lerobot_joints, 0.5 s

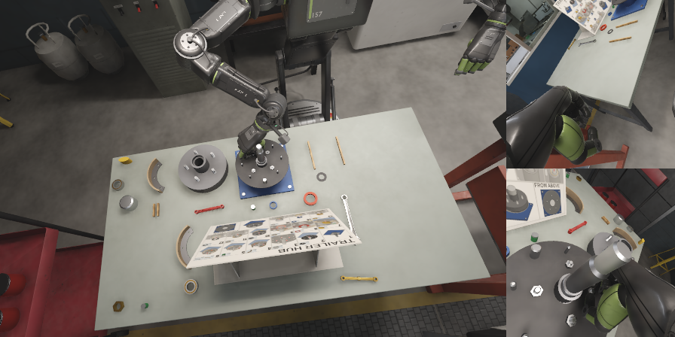R joints 92 52 -114 108 55 -92 136, 467 -335 924, 4 1 -100, 28 -96 0, 2, tips 17 35 106, 18 60 107, 7 43 70, -9 40 62, -21 39 56. L joints -39 64 51 122 94 -75 -28, 322 398 1015, 0 1 -100, -76 64 0, 8, tips 18 -31 106, 18 -63 108, 7 -43 74, -10 -40 66, -22 -39 60. Torso joints 473. Base. Camera 893 -296 1761, -41 -5 -91, 13 99 -11
{"right_j1.pos": 91.8, "right_j2.pos": 52.1, "right_j3.pos": -114.0, "right_j4.pos": 107.9, "right_j5.pos": 55.4, "right_j6.pos": -92.3, "right_j7.pos": 136.3, "right_grip.pos": 2, "right_thumb_x.pos": 16.6, "right_thumb_y.pos": 34.9, "right_thumb_z.pos": 105.9, "right_index_x.pos": 18.2, "right_index_y.pos": 59.5, "right_index_z.pos": 107.3, "right_middle_x.pos": 6.6, "right_middle_y.pos": 43.4, "right_middle_z.pos": 69.9, "right_ring_x.pos": -9.5, "right_ring_y.pos": 39.7, "right_ring_z.pos": 61.9, "right_little_x.pos": -21.2, "right_little_y.pos": 38.9, "right_little_z.pos": 55.7, "left_j1.pos": -39.0, "left_j2.pos": 64.3, "left_j3.pos": 50.9, "left_j4.pos": 122.1, "left_j5.pos": 94.3, "left_j6.pos": -74.9, "left_j7.pos": -28.2, "left_grip.pos": 8, "left_thumb_x.pos": 17.7, "left_thumb_y.pos": -30.5, "left_thumb_z.pos": 106.4, "left_index_x.pos": 17.7, "left_index_y.pos": -63.3, "left_index_z.pos": 107.9, "left_middle_x.pos": 6.6, "left_middle_y.pos": -43.2, "left_middle_z.pos": 73.7, "left_ring_x.pos": -9.8, "left_ring_y.pos": -39.8, "left_ring_z.pos": 66.4, "left_little_x.pos": -21.6, "left_little_y.pos": -38.9, "left_little_z.pos": 59.8, "t1.pos": 472.9, "forward.pos": 0.0, "left.pos": 0.0, "turn_left.pos": 0.0}

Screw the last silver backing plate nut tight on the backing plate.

{"right_j1.pos": 95.9, "right_j2.pos": 68.7, "right_j3.pos": -120.0, "right_j4.pos": 116.9, "right_j5.pos": 39.1, "right_j6.pos": -59.3, "right_j7.pos": 91.6, "right_grip.pos": 7, "right_thumb_x.pos": 17.9, "right_thumb_y.pos": 31.0, "right_thumb_z.pos": 106.0, "right_index_x.pos": 18.3, "right_index_y.pos": 62.4, "right_index_z.pos": 107.5, "right_middle_x.pos": 6.6, "right_middle_y.pos": 43.3, "right_middle_z.pos": 72.8, "right_ring_x.pos": -9.5, "right_ring_y.pos": 39.8, "right_ring_z.pos": 64.3, "right_little_x.pos": -21.2, "right_little_y.pos": 39.3, "right_little_z.pos": 58.0, "left_j1.pos": -38.6, "left_j2.pos": 64.3, "left_j3.pos": 50.9, "left_j4.pos": 122.0, "left_j5.pos": 94.3, "left_j6.pos": -75.2, "left_j7.pos": -28.1, "left_grip.pos": 8, "left_thumb_x.pos": 17.7, "left_thumb_y.pos": -30.6, "left_thumb_z.pos": 106.3, "left_index_x.pos": 18.1, "left_index_y.pos": -62.5, "left_index_z.pos": 107.4, "left_middle_x.pos": 6.6, "left_middle_y.pos": -43.2, "left_middle_z.pos": 73.8, "left_ring_x.pos": -10.0, "left_ring_y.pos": -39.9, "left_ring_z.pos": 66.2, "left_little_x.pos": -21.1, "left_little_y.pos": -38.9, "left_little_z.pos": 59.1, "t1.pos": 471.8, "forward.pos": 0.1, "left.pos": 0.1, "turn_left.pos": 0.0}
